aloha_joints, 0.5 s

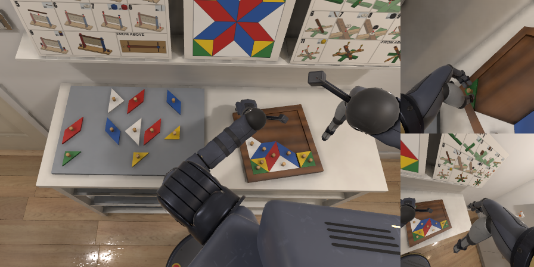R joints 116 6 -84 104 -99 98 -83, 433 86 465, 0 0 -100, 100 0 0, 96, tips 15 -12 123, 21 106 124, 4 106 125, -13 107 122, -28 104 102. L joints 7 18 -9 100 -9 -79 50, 518 323 42, 0 0 -100, -78 -63 0, 22, tips 15 -28 124, 24 -65 125, 6 -66 126, -10 -40 66, -21 -39 59. Torso joints 834. Base. Camera -24 141 1057, 33 25 -91, 65 -76 3
[0.114, 0.311, -0.152, 1.748, -0.163, -1.382, 0.874, 0.23, 0.015, -0.028, 0.124, 0.024, -0.065, 0.125, 0.006, -0.066, 0.126, -0.010, -0.040, 0.066, -0.021, -0.039, 0.059, 2.025, 0.096, -1.461, 1.814, -1.735, 1.704, -1.446, 1.00, 0.015, -0.012, 0.123, 0.021, 0.106, 0.124, 0.004, 0.106, 0.125, -0.013, 0.107, 0.122, -0.028, 0.104, 0.102, 0.834, 0.000, 0.000, 0.000]

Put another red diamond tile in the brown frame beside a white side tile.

[0.046, 0.419, -0.069, 1.875, -0.029, -1.412, 0.801, 0.23, 0.015, -0.029, 0.124, 0.024, -0.064, 0.125, 0.006, -0.067, 0.126, -0.010, -0.040, 0.066, -0.021, -0.039, 0.060, 2.025, 0.095, -1.460, 1.814, -1.735, 1.705, -1.444, 1.00, 0.015, -0.012, 0.123, 0.021, 0.106, 0.124, 0.004, 0.106, 0.125, -0.013, 0.107, 0.122, -0.028, 0.104, 0.102, 0.834, 0.000, 0.000, 0.000]
